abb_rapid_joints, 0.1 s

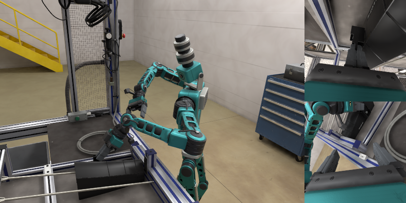R joints 113 -9 -101 89 -39 19 1, 288 307 170, -19 85 -49, 88 -7 -47, 94. L joints 94 115 -85 120 63 -71 49, 331 594 97, 48 43 -76, -66 75 0, 5. Torso joints 260. Camera -155 1330 702, 30 -88 -37, -94 -33 3
T_ROB_R: MoveAbsJ [112.7,-9.0,-100.6,88.8,-39.1,18.9,1.1], vmax, fine, tool0;
T_ROB_R: g_MoveTo 94.0;
T_ROB_L: MoveAbsJ [94.2,115.2,-85.2,120.0,62.6,-70.7,49.5], vmax, fine, tool0;
T_ROB_L: g_MoveTo 5.5;
Set_torso [260.0];

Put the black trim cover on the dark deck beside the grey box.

T_ROB_L: MoveAbsJ [92.6,107.5,-80.4,113.1,66.7,-80.9,45.6], vmax, fine, tool0;
T_ROB_L: g_MoveTo 4.7;
